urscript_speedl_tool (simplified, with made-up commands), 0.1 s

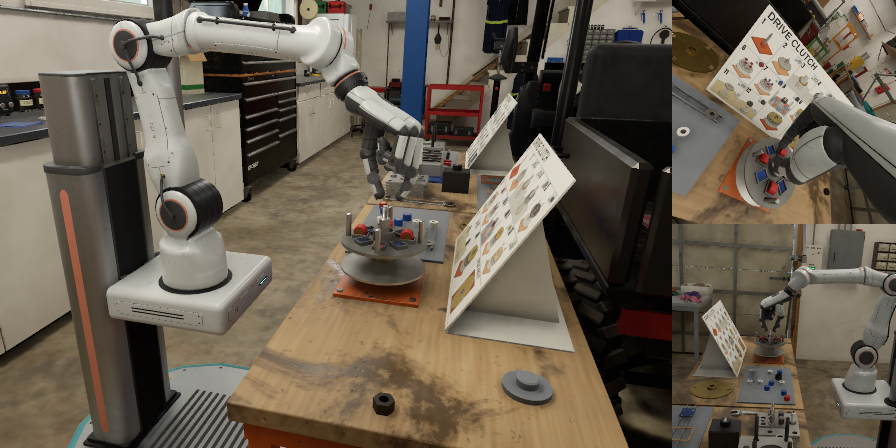R 107 249 905, -3 99 -14, 95 -1 -30, 7, tips 22 46 176, 22 87 178, 9 63 96, -14 58 84, -30 57 77. Base. Camera 419, 0 33 94, 100 -1 0

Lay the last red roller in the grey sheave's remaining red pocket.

speedl(in_tool([0.000, 0.000, 0.000, 0.00, 0.00, 0.00]), a=5)
rq_move(237)
set_thumb([0.000, 0.000, 0.000])
set_index([0.000, 0.000, 0.000])
set_middle([0.000, 0.018, 0.025])
set_ring([0.000, 0.011, 0.010])
set_little([-0.002, -0.006, 0.031])
set_base([0.000, 0.000, 0.00])
